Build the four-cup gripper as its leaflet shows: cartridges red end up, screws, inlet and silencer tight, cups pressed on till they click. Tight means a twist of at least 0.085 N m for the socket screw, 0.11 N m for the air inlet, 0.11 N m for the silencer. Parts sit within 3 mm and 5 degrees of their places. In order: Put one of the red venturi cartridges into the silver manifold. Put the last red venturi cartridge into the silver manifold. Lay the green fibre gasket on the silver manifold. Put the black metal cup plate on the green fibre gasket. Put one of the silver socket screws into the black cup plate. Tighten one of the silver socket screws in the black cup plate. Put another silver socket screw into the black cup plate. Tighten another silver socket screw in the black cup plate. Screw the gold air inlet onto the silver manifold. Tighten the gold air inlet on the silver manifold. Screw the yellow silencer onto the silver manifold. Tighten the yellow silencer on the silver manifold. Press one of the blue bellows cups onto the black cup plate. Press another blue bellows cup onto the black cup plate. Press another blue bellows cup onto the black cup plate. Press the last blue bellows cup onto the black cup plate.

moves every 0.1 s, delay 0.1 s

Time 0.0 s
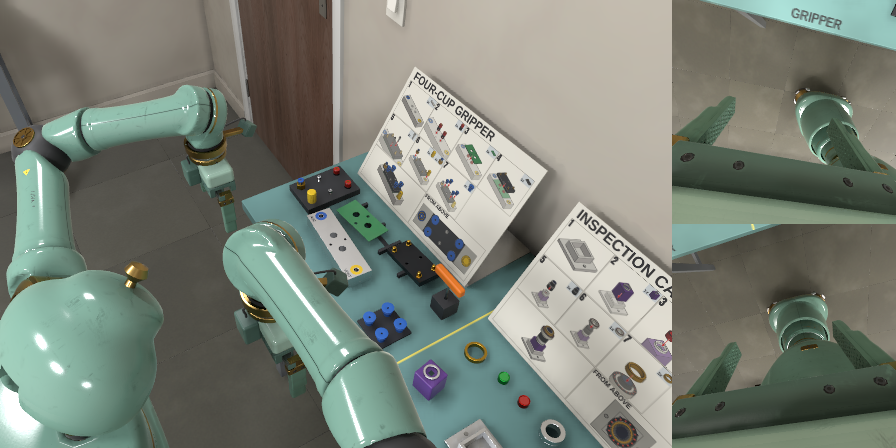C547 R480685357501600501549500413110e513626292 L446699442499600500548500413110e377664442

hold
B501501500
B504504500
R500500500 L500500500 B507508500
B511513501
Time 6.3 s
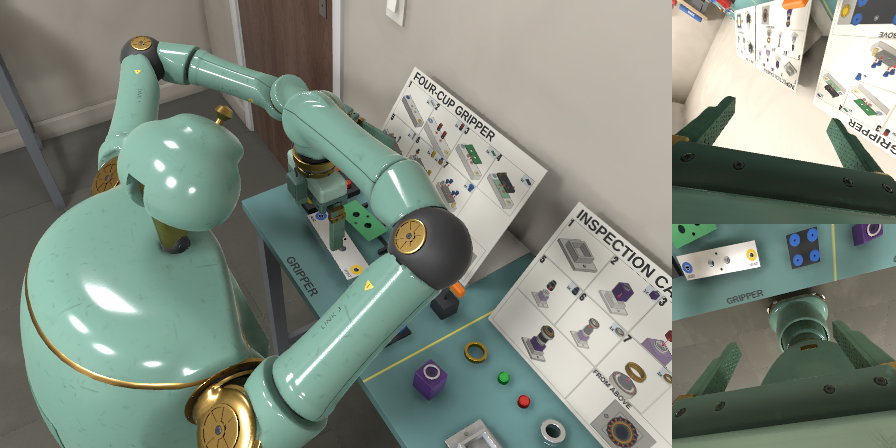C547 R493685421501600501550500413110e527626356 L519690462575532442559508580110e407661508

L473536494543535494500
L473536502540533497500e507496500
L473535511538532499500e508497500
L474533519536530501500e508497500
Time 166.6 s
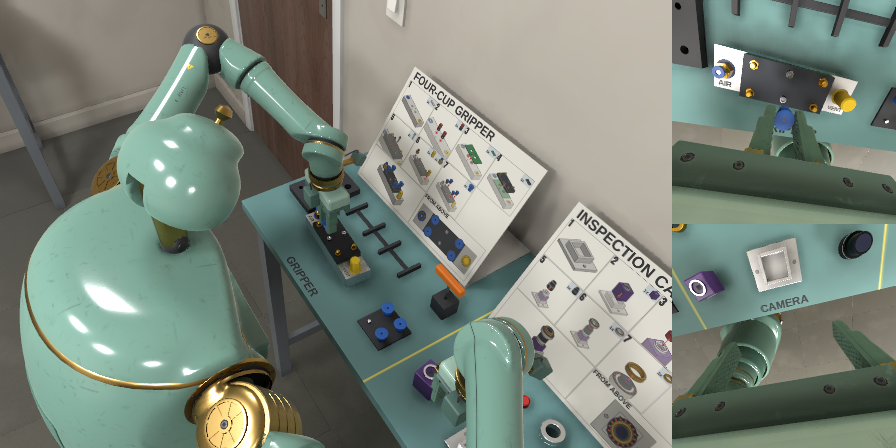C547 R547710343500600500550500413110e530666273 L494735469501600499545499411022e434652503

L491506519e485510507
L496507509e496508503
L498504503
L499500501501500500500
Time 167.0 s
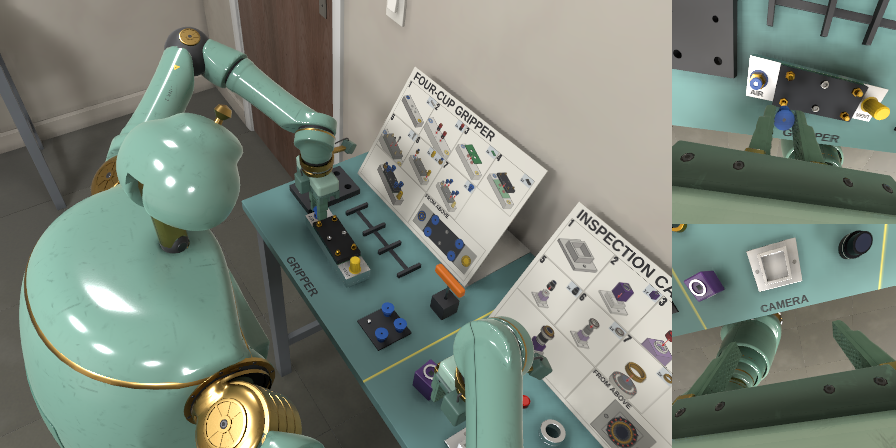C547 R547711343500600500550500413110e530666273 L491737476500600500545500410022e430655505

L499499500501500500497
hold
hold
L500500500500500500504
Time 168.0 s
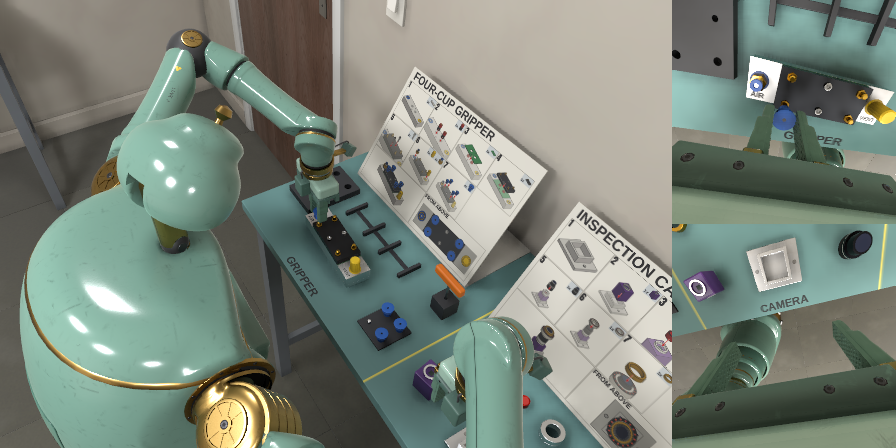C547 R547710343500600500550500413110e530666273 L491740476500600501545501411024e431656505

L500507499
L500508500
L500511500
L500512500
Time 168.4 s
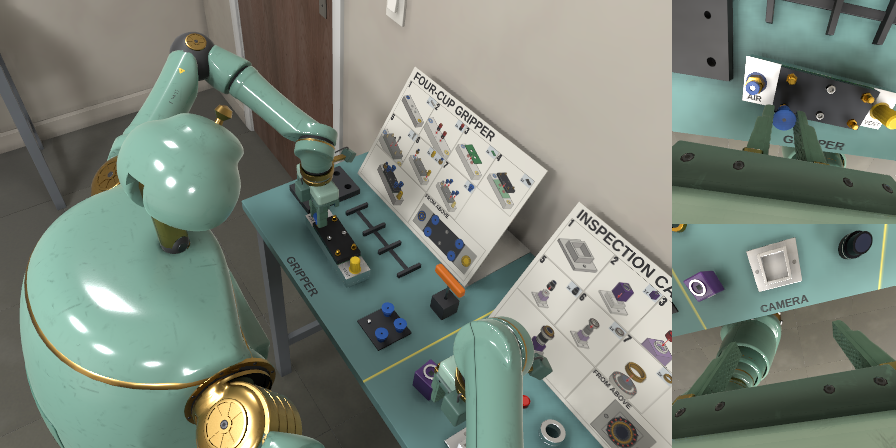C547 R547710343500600500550500413110e530666273 L491743476500600500545500411024e432658505

L499510500
L499509500
L499504500
L499498500
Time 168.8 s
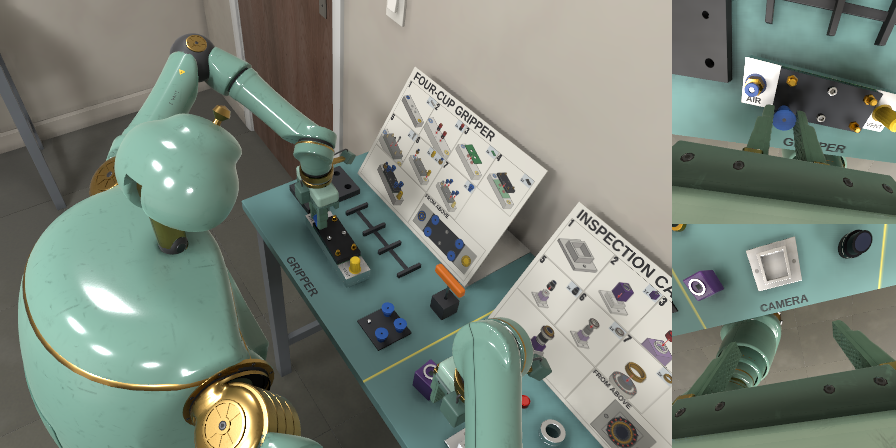C547 R547711342500600500550500413110e530666273 L491743475500600501545501411024e432658506

L499497500
hold
hold
hold
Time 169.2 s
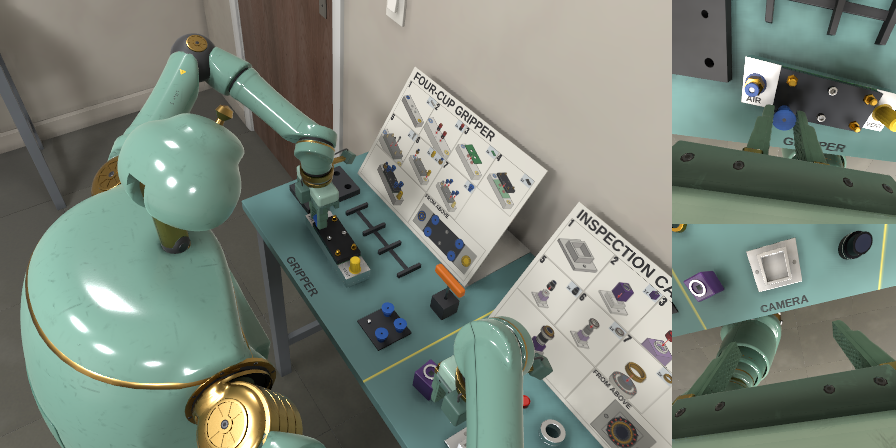C547 R548710343500600500550500413110e530666273 L491743476500600500545500411024e432658506

L500499500
L500500500501500500510
L500500500500500500509
hold
L499500500
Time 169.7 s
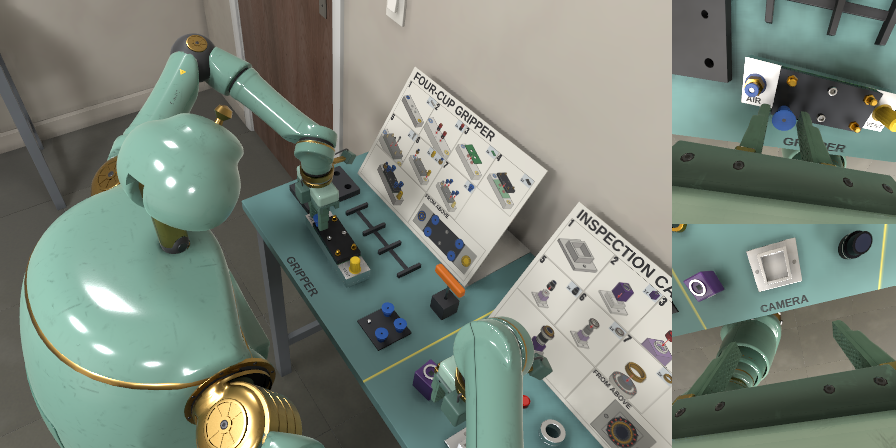C547 R547710343500600500550500413110e530666273 L491744476500600500545500411033e432658506

L499499500
L499494500
L500488499
L500477498
L503470494
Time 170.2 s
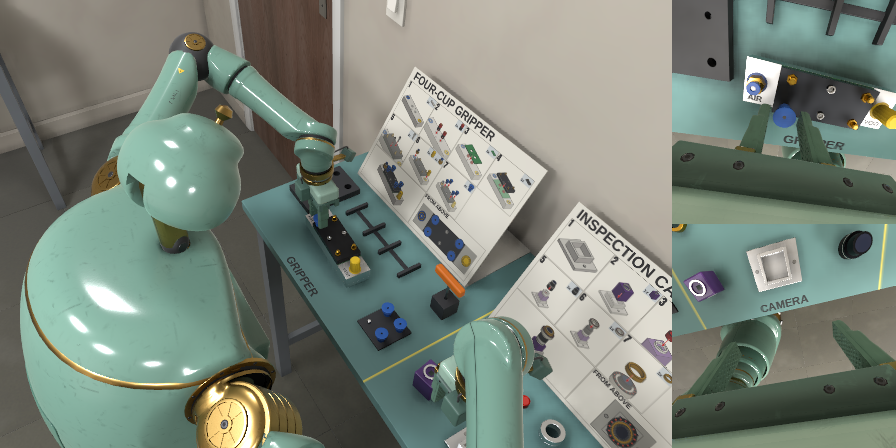C547 R547710343500600500550500413110e530666273 L491740475500600500545500411033e431656505

L512478481
L523493467500499500500
L529504459
L529508458500498500500
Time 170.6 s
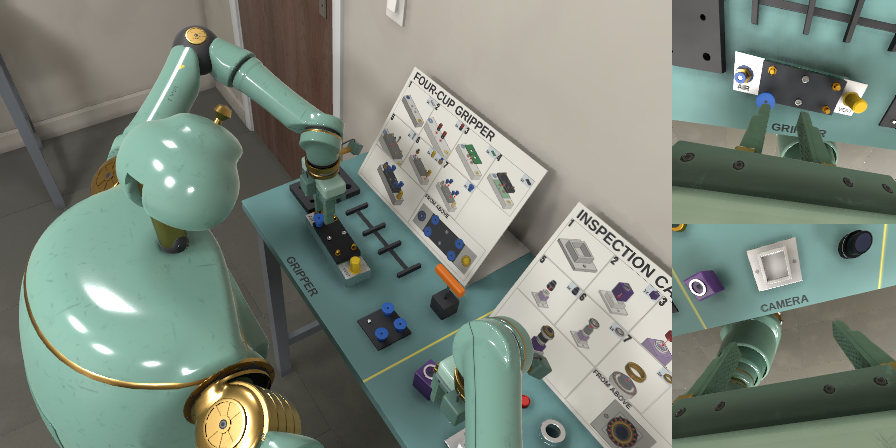C547 R547710343500600500550500413110e530666273 L497733466500600500545500411033e442653501

L528510457
L529510457
L530509457499499499500
L529509457499498499500
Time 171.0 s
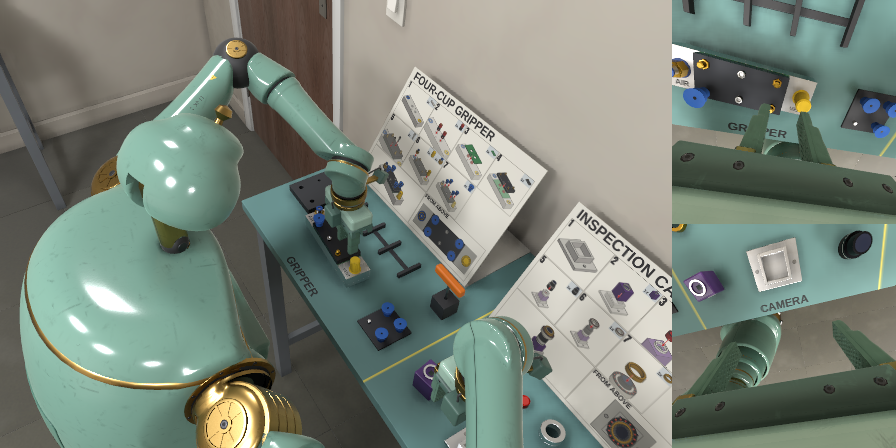C547 R547710343500600500550500413110e530666273 L509737448499600501547501412033e461656491

L529509457500498499500
L529509458500498499500
L526511463
L521512469
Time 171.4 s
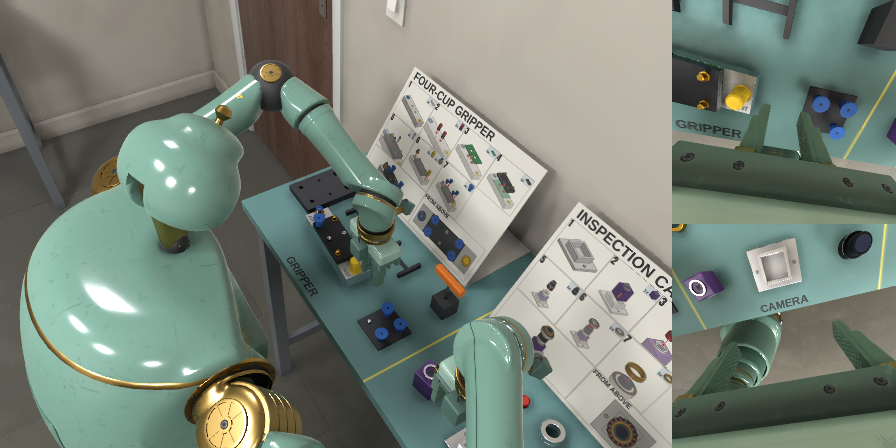C547 R547710343500600500550500413110e530666273 L521741431499600501549501413033e476660477

L514512480
L506511491
L502507498
hold
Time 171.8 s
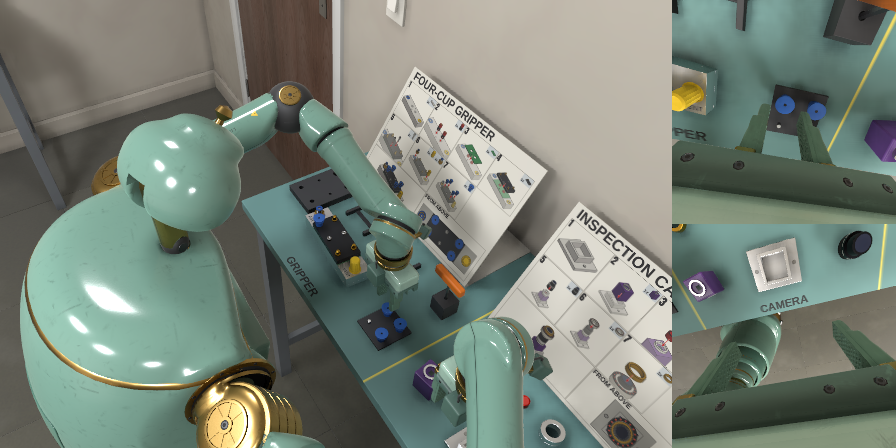C547 R547710343500600500550500413110e530666273 L526746424500600501549501413033e480664472

L500500500500499500500
hold
hold
L500502501
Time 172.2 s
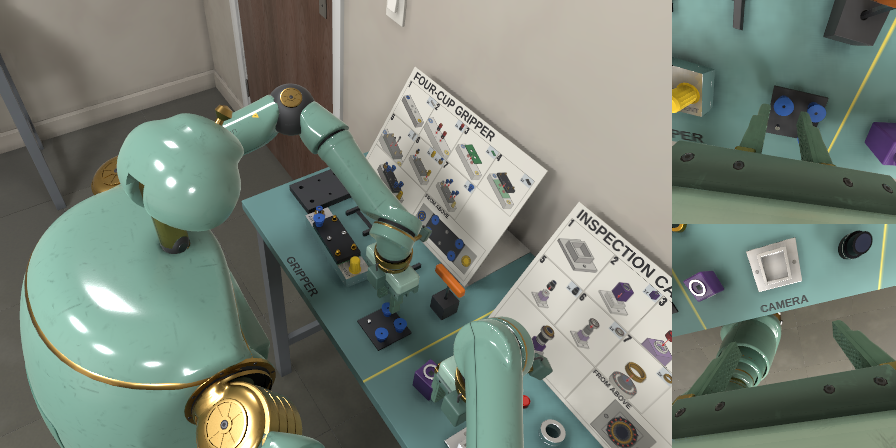C547 R547710343500600500550500413110e530666273 L526746423500600501550501414033e480664472

L500506501
L500508500
L500509500
L499513500
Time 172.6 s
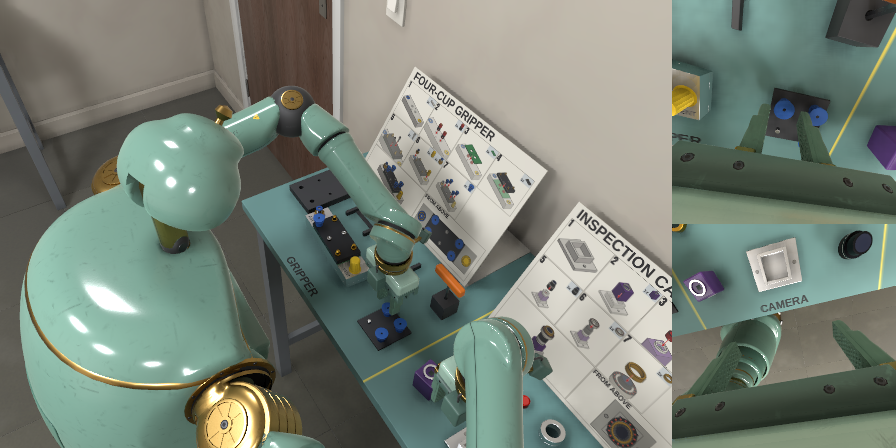C547 R547710343500600500550500413110e530666273 L526749424500600501550501414033e481666472

L499517500
L500512500
hold
hold
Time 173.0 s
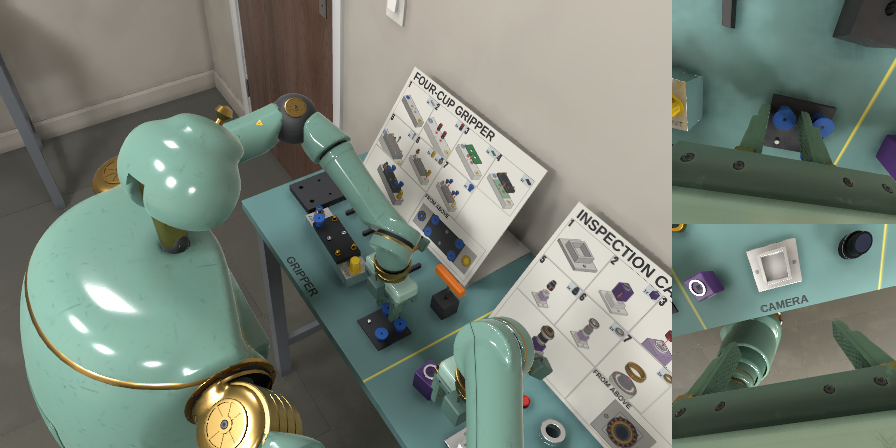C547 R548710343500600500550500413110e530666273 L526754424500600501550501414033e481669471

L499499500500500500487
hold
hold
L499499500500500500494
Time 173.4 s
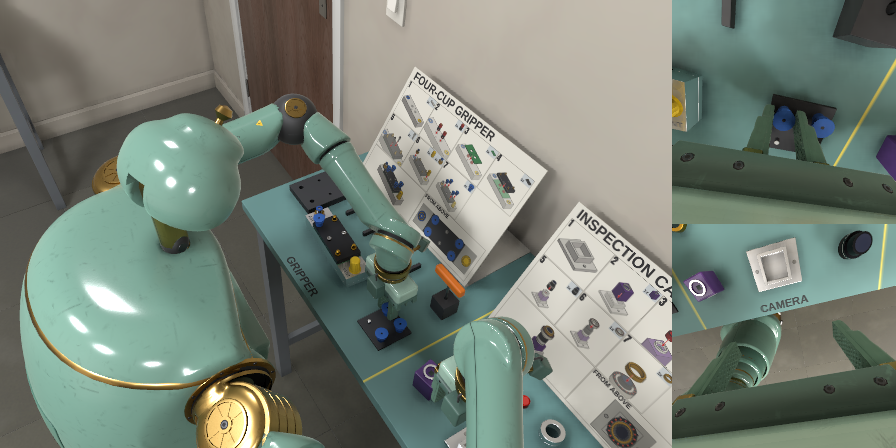C547 R547710343500600500550500413110e530666273 L526754424500600501550501414023e481669471

hold
hold
L499498500500500500490
L499493500
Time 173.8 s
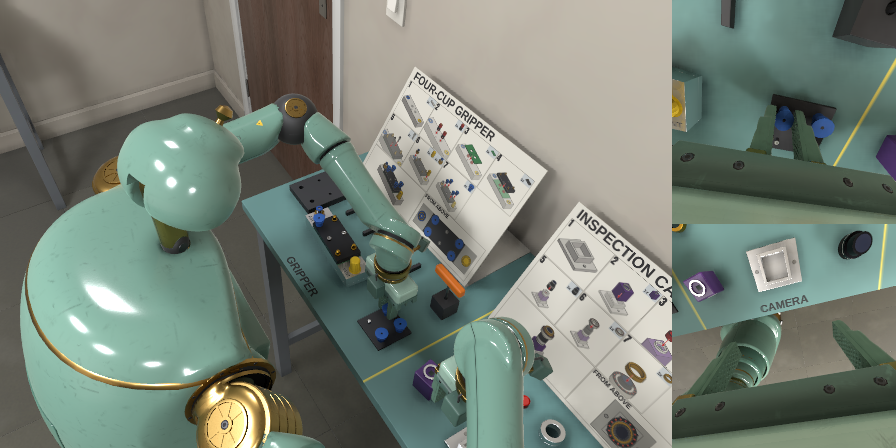C547 R548711343500600500550500413110e530666273 L526754424500600501550501414019e481669471

L499486500
L499488500
hold
L500499500500500500497
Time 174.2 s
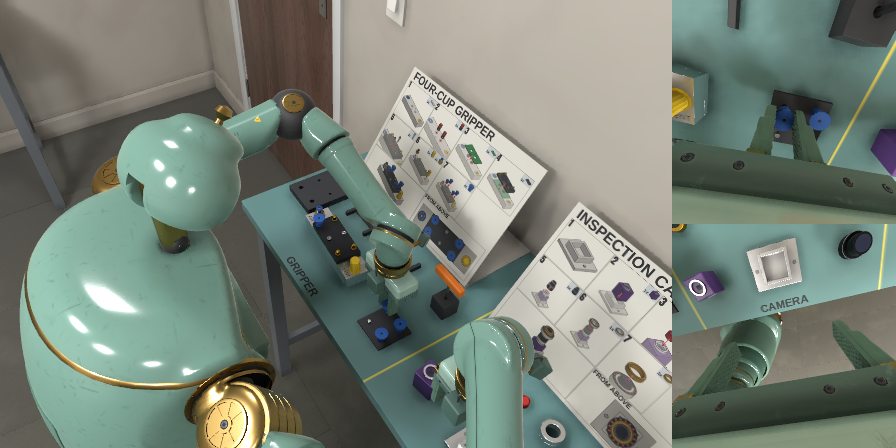C547 R547710343500600500550500413110e530666273 L526750424500600501550501414021e481667472

L500497500500500500493
L499491500
L498483502500500500490
L496472507
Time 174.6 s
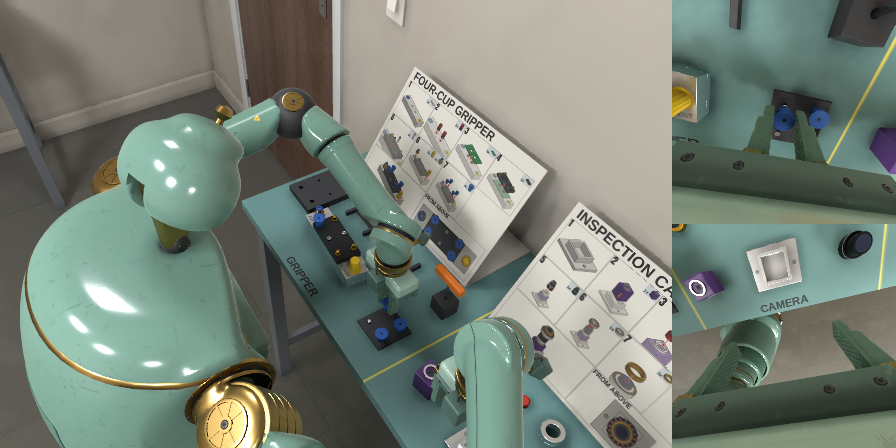C547 R547710343500600500550500413110e530666273 L526748424500600501550501413024e480664472

L491468517500501500500
L483479532
L477491545500502500500
L475496551
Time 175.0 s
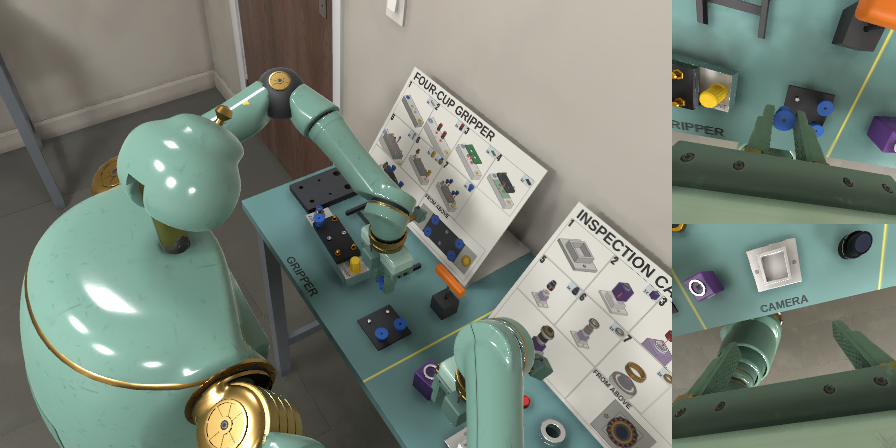C547 R547710343500600500550500413110e530666273 L521738434501600500549500413024e470657483

L475496551500502501500
L474496551
L474496552501502501500
L474496551501502500500
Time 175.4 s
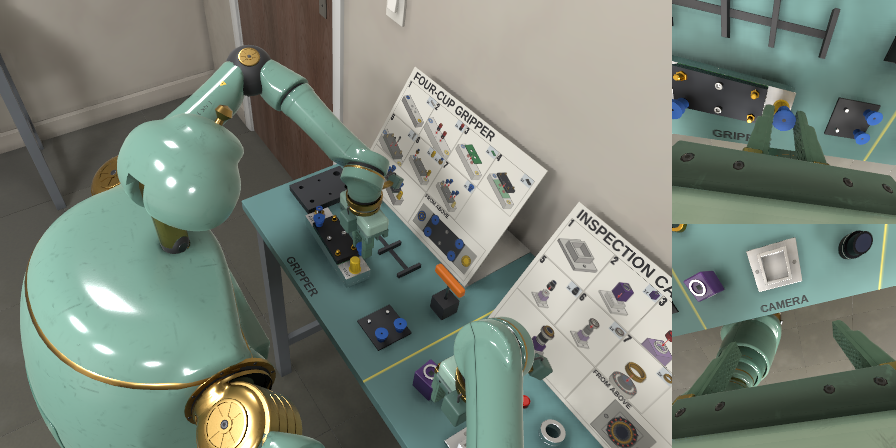C547 R547711343500600500550500413110e530666273 L511736455500600500547500412024e454656496

L475496550501502500500
L477497547
L481500539500501501500
L487505525
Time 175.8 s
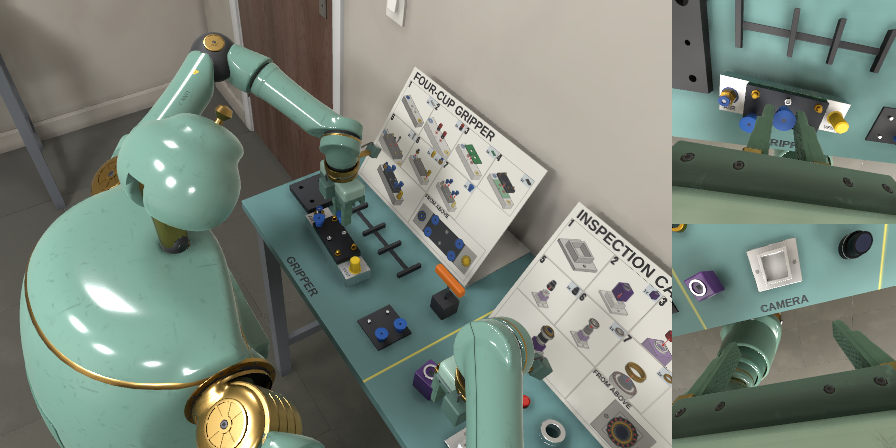C547 R547710343500600500550500413110e530666273 L502735475501600500545500411024e438656503

L493507513
hold
L500501501501500500500
hold
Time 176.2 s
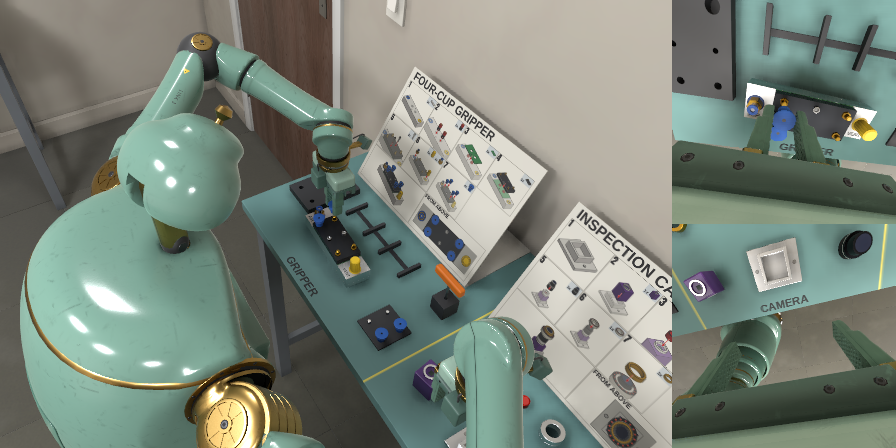C547 R547710343500600500550500413110e530666273 L499737480500600500544500410024e436657504

hold
L500504500
L500509500
L500510500
